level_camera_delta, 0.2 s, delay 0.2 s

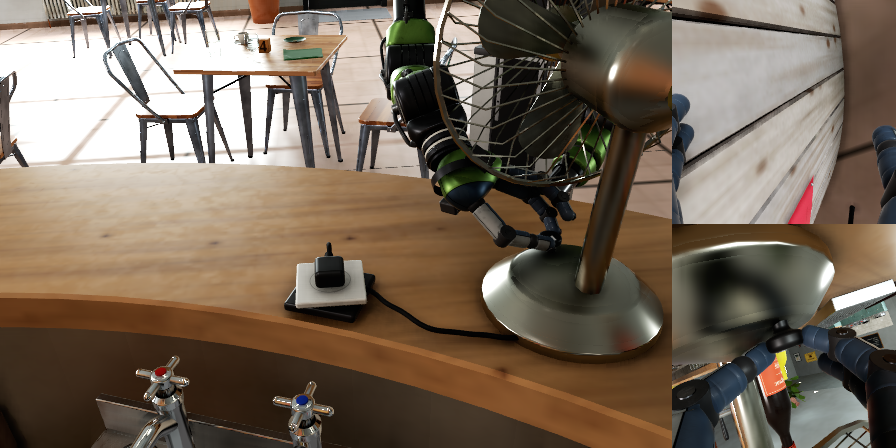R 236 379 603, 76 48 -44, 59 -24 77, 24, tips 0 -15 146, 12 20 146, -12 32 147. L 270 796 862, -33 88 -35, 60 48 64, 126, tips 0 75 145, 12 -74 147, -12 -74 147. Camera 1521, -3 51 86, 100 5 0

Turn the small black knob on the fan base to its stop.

R501500501499469499484t500520491i500478491m500500500 L500500500
